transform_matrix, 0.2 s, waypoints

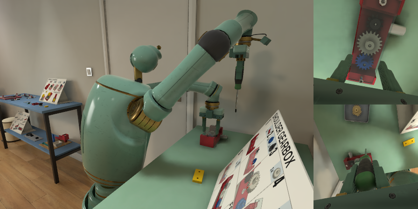R 547 -224 347, 0 0 -100, -76 -65 0, 29. L 503 -104 66, -1 0 -100, 64 -77 -1, 55. Base. Camera -3 -829 399, 28 93 -22, 96 -30 -2
right matrix: 0.645 -0.764 -0.003 0.547 -0.764 -0.645 -0.002 -0.224 0.000 0.003 -1.000 0.347; gripper: 0.029
left matrix: 0.772 0.636 -0.005 0.503 0.636 -0.772 0.004 -0.104 -0.001 -0.007 -1.000 0.066; gripper: 0.055
base: 0.000 0.000 0.000

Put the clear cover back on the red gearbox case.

right matrix: 0.645 -0.764 -0.003 0.547 -0.764 -0.645 -0.002 -0.224 -0.001 0.003 -1.000 0.348; gripper: 0.020
left matrix: 0.775 0.632 -0.004 0.502 0.632 -0.775 0.005 -0.104 0.000 -0.006 -1.000 0.063; gripper: 0.045
